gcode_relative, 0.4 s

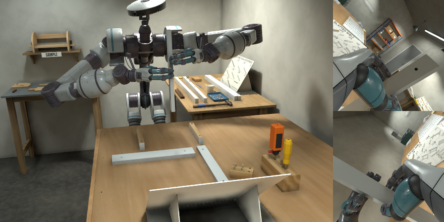R 638 56 1192, 0 100 2, 100 0 -2, 38, tips 21 28 153, 30 86 154, 6 87 154. L 641 76 1257, 0 -100 -7, -100 0 0, 54, tips 22 -20 153, 29 -94 154, 5 -94 155. Base. Camera 2153 -198 1496, -94 15 -31, 16 99 -3

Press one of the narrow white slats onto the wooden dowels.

T1 G91 G1 X0.0 Y0.0 Z0.0 A0.0 B0.0 C0.0 S23.4
T2 G91 G1 X0.0 Y0.0 Z0.0 A0.0 B0.0 C0.0 S75.9
T2 M100 (thumb) -0.3 5.9 0.0
T2 M100 (index) 0.0 -6.8 0.1
T2 M100 (middle) 0.0 -8.9 0.1
